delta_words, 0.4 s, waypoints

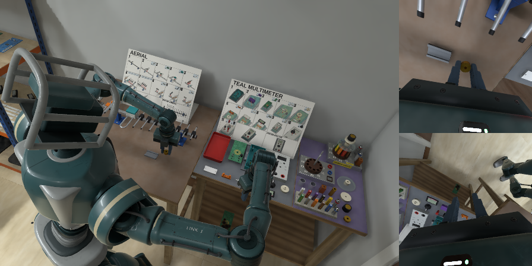R 280 874 561, 0 100 0, -91 0 -41, 32. L -45 1001 857, 0 100 0, 98 0 -20, 23. Base. Camera 1056, 8 71 70, 99 -11 0

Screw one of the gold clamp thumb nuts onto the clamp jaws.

R right 0 L left 94 up 92 away 69 ccw 24 close 5 B500500500
